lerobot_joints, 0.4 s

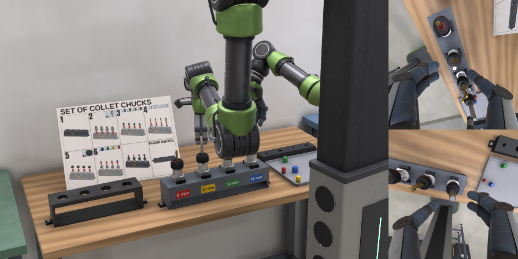R joints -7 5 106 42 -106 102, 472 -100 1052, 1 0 -100, 16 -99 0, 53, tips 0 -35 145, 12 35 147, -12 34 146. L joints -16 -1 111 12 -71 163, 493 80 1042, 1 0 -100, 83 -55 1, 52, tips 0 35 146, 12 -34 146, -12 -34 146. Torso joints 821. Base. Camera -957 954 1690, 81 -47 -35, -51 -86 -3
{"right_j1.pos": -7.2, "right_j2.pos": 4.8, "right_j3.pos": 105.6, "right_j4.pos": 42.0, "right_j5.pos": -106.4, "right_j6.pos": 101.8, "right_grip.pos": 42, "right_thumb_x.pos": 0.0, "right_thumb_y.pos": -35.4, "right_thumb_z.pos": 145.0, "right_index_x.pos": 11.5, "right_index_y.pos": 34.5, "right_index_z.pos": 146.8, "right_middle_x.pos": -11.5, "right_middle_y.pos": 34.2, "right_middle_z.pos": 146.3, "left_j1.pos": -16.2, "left_j2.pos": -1.2, "left_j3.pos": 110.7, "left_j4.pos": 11.6, "left_j5.pos": -70.7, "left_j6.pos": 162.7, "left_grip.pos": 42, "left_thumb_x.pos": 0.0, "left_thumb_y.pos": 35.4, "left_thumb_z.pos": 145.7, "left_index_x.pos": 11.5, "left_index_y.pos": -34.3, "left_index_z.pos": 146.5, "left_middle_x.pos": -11.5, "left_middle_y.pos": -33.9, "left_middle_z.pos": 146.3, "t1.pos": 821.0, "forward.pos": 0.0, "left.pos": 0.0, "turn_left.pos": 0.0}

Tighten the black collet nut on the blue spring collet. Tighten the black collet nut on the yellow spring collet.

{"right_j1.pos": -7.7, "right_j2.pos": 5.4, "right_j3.pos": 99.1, "right_j4.pos": 41.5, "right_j5.pos": -108.2, "right_j6.pos": 90.5, "right_grip.pos": 32, "right_thumb_x.pos": 0.0, "right_thumb_y.pos": -30.2, "right_thumb_z.pos": 144.8, "right_index_x.pos": 11.5, "right_index_y.pos": 29.5, "right_index_z.pos": 146.2, "right_middle_x.pos": -11.5, "right_middle_y.pos": 29.7, "right_middle_z.pos": 146.2, "left_j1.pos": -16.8, "left_j2.pos": -1.6, "left_j3.pos": 104.2, "left_j4.pos": 10.1, "left_j5.pos": -63.8, "left_j6.pos": 164.3, "left_grip.pos": 33, "left_thumb_x.pos": 0.0, "left_thumb_y.pos": 30.1, "left_thumb_z.pos": 145.1, "left_index_x.pos": 11.5, "left_index_y.pos": -30.4, "left_index_z.pos": 146.5, "left_middle_x.pos": -11.5, "left_middle_y.pos": -30.3, "left_middle_z.pos": 146.3, "t1.pos": 821.0, "forward.pos": -0.1, "left.pos": -0.1, "turn_left.pos": 0.0}
